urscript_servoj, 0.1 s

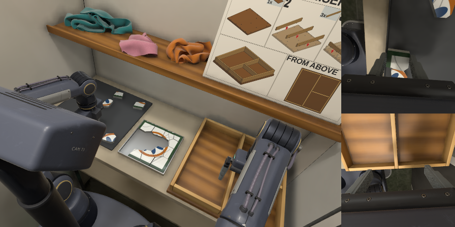R joints 1 -14 -2 86 -21 105 -9, 278 -362 173, 0 0 -100, 0 -100 0, 110. L joints 8 -6 21 110 -18 81 107, 321 228 52, 0 1 -100, 100 2 0, 48. Torso joints 304. Base. Camera -87 -225 717, 68 21 -70, 41 -91 12
servoj([0.0211, -0.2369, -0.0374, 1.5030, -0.3721, 1.8364, -0.1621]) # right
rq_move(0) # right
servoj([0.1448, -0.1111, 0.3661, 1.9132, -0.3127, 1.4168, 1.8729]) # left
rq_move(144) # left
set_torso([0.304])
set_base([0.000, 0.000, 0.0000])

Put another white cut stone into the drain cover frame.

servoj([0.0650, -0.0467, 0.4735, 1.9207, -0.3057, 1.4118, 2.0774]) # left
rq_move(152) # left
set_base([0.000, 0.000, 0.0001])
